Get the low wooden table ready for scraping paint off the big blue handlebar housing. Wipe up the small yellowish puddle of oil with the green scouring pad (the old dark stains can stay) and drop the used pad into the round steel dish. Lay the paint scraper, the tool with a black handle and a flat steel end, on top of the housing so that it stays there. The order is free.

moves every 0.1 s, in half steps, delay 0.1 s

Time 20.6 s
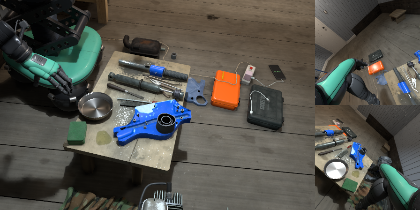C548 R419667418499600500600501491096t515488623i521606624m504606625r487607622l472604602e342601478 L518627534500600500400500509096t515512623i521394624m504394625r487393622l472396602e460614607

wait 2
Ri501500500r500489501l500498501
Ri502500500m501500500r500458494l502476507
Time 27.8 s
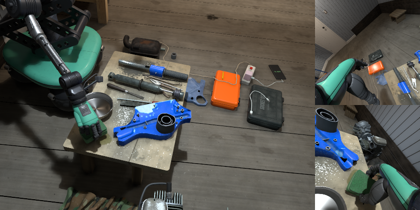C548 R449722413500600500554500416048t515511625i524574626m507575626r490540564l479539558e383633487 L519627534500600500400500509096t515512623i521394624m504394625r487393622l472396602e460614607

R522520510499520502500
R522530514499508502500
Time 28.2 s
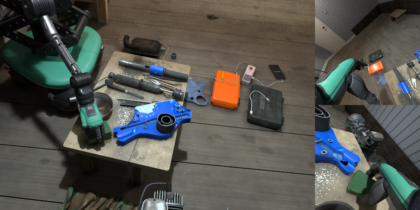C548 R453726415500600500542500409048t515511625i524574626m507575626r490540564l478539558e394636493 L519627534500600500400500509096t515512623i521394624m504394625r487393622l472396602e460614607

R506510494
R507506483r500500501
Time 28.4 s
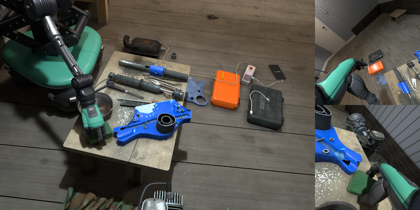C548 R454728415500600500542500409048t515511625i524574626m507575626r490540564l478539558e396636493 L518627534500600500400500509096t515512623i521394624m504394625r487393622l472396602e460614607

R512504470
R517502459
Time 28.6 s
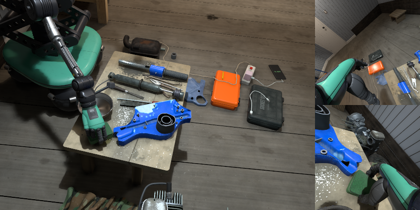C548 R455728413500600500542501409048t515510625i524573625m506574625r490540565l478539558e397636491 L518627534500600500400500509096t515512623i521394624m504394625r487393622l472396602e460614607

R518500458
R520500459
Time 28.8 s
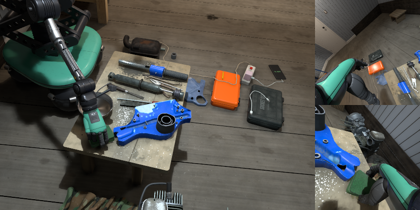C548 R456728410500600500542501409048t515510625i524573625m506574625r490540565l478539558e400635487 L518627534500600500400500509096t515512623i521394624m504394625r487393622l472396602e460614607

R520500459
R518500462
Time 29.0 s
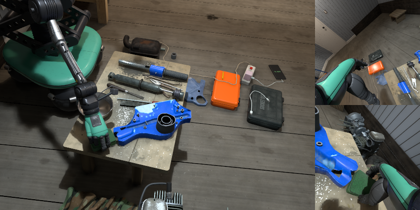C548 R458728406499600501542501409048t515510625i524573625m506574625r490540565l478539558e404633482 L518627534500600500400500509096t515512623i521394624m504394625r487393622l472396602e460614607

R514500478
R509500500
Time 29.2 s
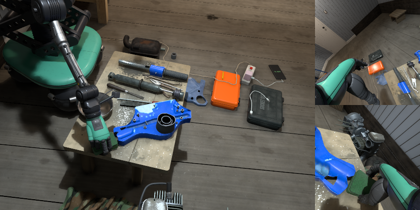C548 R461728401500600501542501409048t515510625i524573625m506574625r490540565l478539558e408630478 L519627534500600500400500509096t515512623i521394624m504394625r487393622l472396602e460614607

R497500523
R484502542
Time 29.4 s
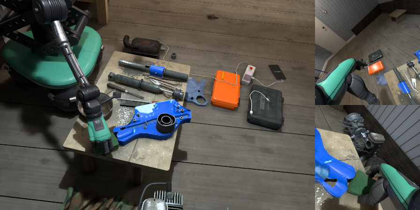C548 R461728401500600500542501409048t514510625i524573626m507574625r490540565l478539558e410630477 L519627534500600500400500509096t515512623i521394624m504394625r487393622l472396602e460614607

R479504548
R476504548
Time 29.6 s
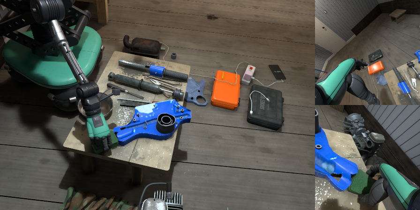C548 R460728406500600500542500409048t515511625i524574626m507575626r490540565l478539558e406632481 L519627534500600500400500509096t515512623i521394624m504394625r487393622l472396602e460614607

R475504550
R476504548
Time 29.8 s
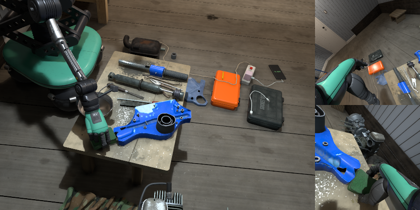C548 R457728410500600500542500409048t515511625i524574626m507575626r490540565l478539558e402634486 L519627534500600500400500509096t515512623i521394624m504394625r487393622l472396602e460614607

R481504535
R487496520
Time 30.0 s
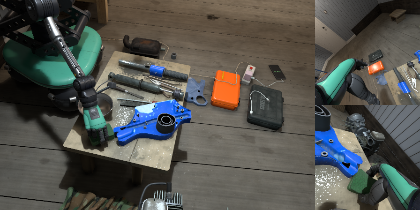C548 R455728415500600500542500409048t515511625i524574626m507575626r490540565l478539558e398636491 L518627534500600500400500509096t515512623i521394624m504394625r487393622l472396602e460614607

R490474510
R489448508e452500513
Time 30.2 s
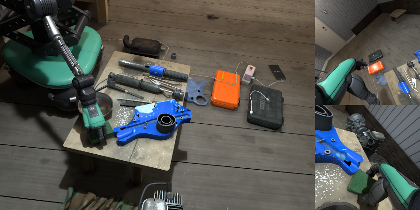C548 R454727416500600500542500409048t515511625i524574626m507575626r490540565l478539558e396636493 L519627534500600500400500509096t515512623i521394624m504394625r487393622l472396602e460614607

R489426517e424494507
R484428542e409486505
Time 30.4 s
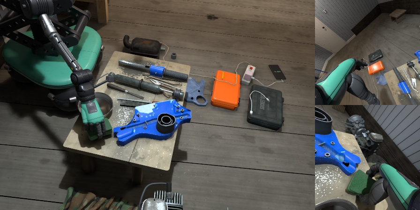C548 R453721417499600500542500409048t515511625i524574626m507575626r490540565l478539558e392637495 L519627534500600500400500509096t515512623i521394624m504394625r487393622l472396602e460614607

R482456576e412482516
R480484600e421480524
